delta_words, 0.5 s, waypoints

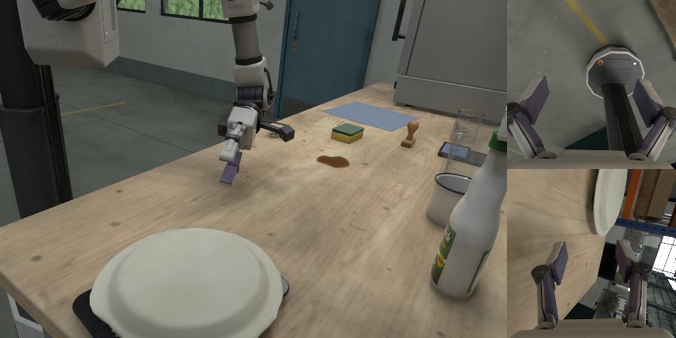R -26 275 595, -20 41 -89, -1 -91 -42, 58. L -31 117 1426, 0 100 0, 17 0 -98, 96. Camera 346, 3 42 91, 100 -8 0

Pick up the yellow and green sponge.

R right 106 down 4 away 130 tipaway 26 ccw 23 tipright 4 L right 0 tipaway 0
